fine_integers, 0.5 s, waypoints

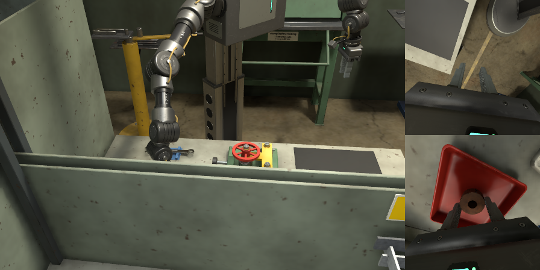R 423 -694 41, 0 0 -100, -100 5 0, 55. L 537 119 329, 0 0 -100, -85 53 0, 33. Camera 1296 -1086 1019, -67 44 -60, 57 82 -4
42251,-69388,4063,-21628,22763,10,5506,53673,11877,32874,15284,-27444,17,3330

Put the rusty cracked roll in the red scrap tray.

42141,-69461,3959,-21621,22759,-36,7407,53648,11854,32920,15279,-27447,18,3330
